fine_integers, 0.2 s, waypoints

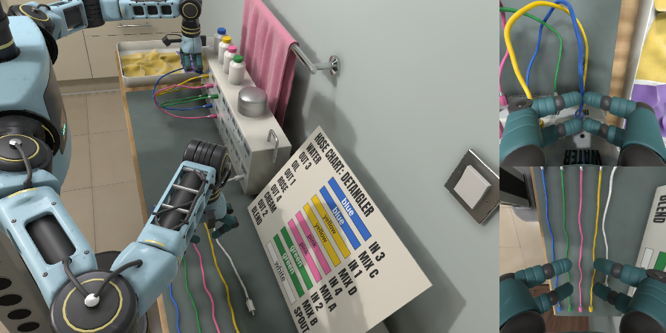R 362 -261 907, 0 0 -100, 100 0 0, 24, tips 19 -20 109, 19 20 109, -19 20 109, -19 -20 109. L 497 406 900, 0 0 -100, 3 100 0, 0, tips 19 8 109, 19 -9 109, -19 -9 107, -19 8 106. Base. Camera 224 -723 1590, 31 65 -69, 93 -34 10
36248,-26090,90718,22209,22189,-6,2404,1855,-1998,10898,1857,2026,10934,-1857,2026,10891,-1857,-2028,10932,49726,40554,90046,-402,-31380,9,16,1858,781,10927,1857,-855,10917,-1857,-860,10657,-1857,774,10606,0,0,0

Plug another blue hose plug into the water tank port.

36248,-26078,90720,22212,22190,-3,2402,1856,-2037,10897,1857,2083,10880,-1857,2063,10882,-1857,-2091,10856,49906,40495,90083,-407,-31384,4,0,1857,481,10674,1857,-405,10657,-1857,-838,10644,-1857,759,10590,8,1,0
